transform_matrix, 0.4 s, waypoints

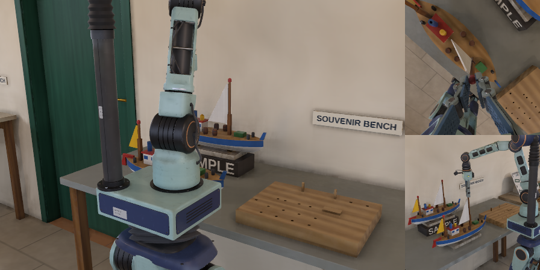R 402 253 317, 0 -2 -100, 87 -50 1, 14. Base. Camera -812 -680 609, 79 55 -26, 57 -82 -1
matrix: 0.497 0.868 0.004 0.402 0.867 -0.497 -0.016 0.253 -0.012 0.011 -1.000 0.317; gripper: 0.014
base: 0.000 0.000 0.000

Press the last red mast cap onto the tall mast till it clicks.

matrix: 0.497 0.868 0.004 0.401 0.868 -0.497 -0.015 0.249 -0.011 0.011 -1.000 0.316; gripper: 0.007
